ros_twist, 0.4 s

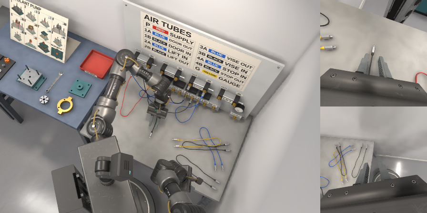R 408 -118 280, 43 -21 -88, -43 -90 0, 28. L 364 306 54, -40 -48 -78, -76 64 0, 28. Base. Camera 110 -330 1692, 18 40 -90, 94 -32 5

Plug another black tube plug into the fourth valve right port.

right_twist: {linear: {x: 0.000, y: 0.000, z: 0.000}, angular: {x: 0.00, y: 0.00, z: 0.00}}
right_gripper: {position: 0.028}
left_twist: {linear: {x: -0.045, y: -0.062, z: -0.058}, angular: {x: 0.00, y: 0.00, z: 0.00}}
left_gripper: {position: 0.028}
cmd_vel: {linear: {x: 0.000, y: 0.000}, angular: {z: 0.000}}
